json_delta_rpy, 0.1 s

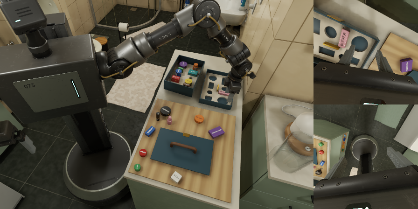R 371 -109 330, 0 0 -100, 0 -100 0, 110. L 157 795 84, 0 0 -100, 92 -39 0, 57. Camera 741 224 868, -62 18 -77, 28 96 0

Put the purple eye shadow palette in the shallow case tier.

{"left": {"position": {"x": 17.0, "y": -12.1, "z": -0.4}, "rotation": {"roll": 0.0, "pitch": -0.1, "yaw": 2.8}}}
